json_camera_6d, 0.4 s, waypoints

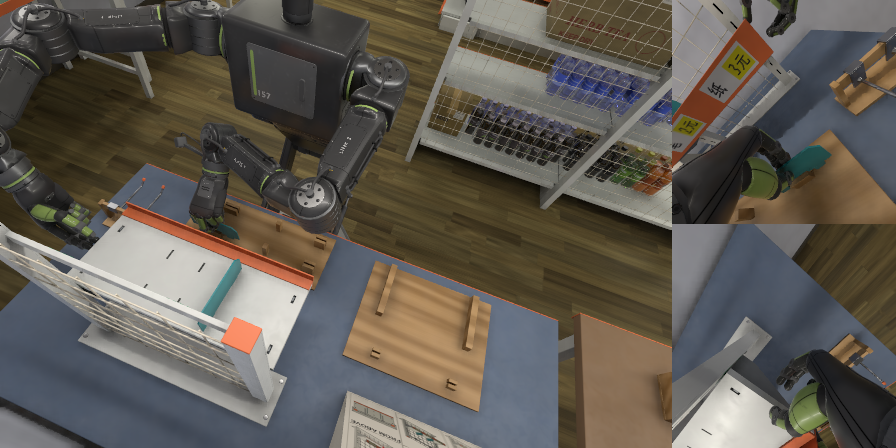R -489 27 691, 81 55 21, -48 40 78, 30, tips 15 24 124, 23 69 126, 6 69 126, -10 40 66, -22 40 59. L -314 -4 890, -1 58 81, 35 -76 55, 0, tips 15 -41 124, 23 -54 125, 6 -54 125, -9 -40 58, -21 -40 53. Base. Camera 1632, 11 -55 -83
{"right": {"position": [-0.489, 0.027, 0.691], "rotation": [-0.342, 0.733, -0.589, -0.478, 0.404, 0.780], "gripper": 0.030, "thumb": [0.015, 0.024, 0.124], "index": [0.023, 0.069, 0.126], "middle": [0.006, 0.069, 0.126], "ring": [-0.010, 0.040, 0.066], "little": [-0.022, 0.040, 0.059]}, "left": {"position": [-0.314, -0.004, 0.890], "rotation": [-0.938, -0.286, 0.196, 0.347, -0.759, 0.551], "gripper": 0.000, "thumb": [0.015, -0.041, 0.124], "index": [0.023, -0.054, 0.125], "middle": [0.006, -0.054, 0.125], "ring": [-0.009, -0.040, 0.058], "little": [-0.021, -0.040, 0.053]}, "base": [0.000, 0.000, 0.000]}

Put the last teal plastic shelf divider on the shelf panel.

{"right": {"position": [-0.489, 0.027, 0.691], "rotation": [-0.342, 0.732, -0.589, -0.479, 0.403, 0.780], "gripper": 0.030, "thumb": [0.015, 0.024, 0.124], "index": [0.023, 0.069, 0.126], "middle": [0.006, 0.070, 0.126], "ring": [-0.010, 0.040, 0.066], "little": [-0.021, 0.039, 0.059]}, "left": {"position": [-0.311, -0.014, 0.875], "rotation": [-0.938, -0.286, 0.197, 0.347, -0.759, 0.551], "gripper": 0.000, "thumb": [0.017, -0.059, 0.116], "index": [0.021, -0.044, 0.121], "middle": [0.005, -0.046, 0.120], "ring": [-0.010, -0.041, 0.057], "little": [-0.021, -0.041, 0.052]}, "base": [0.000, 0.000, 0.000]}
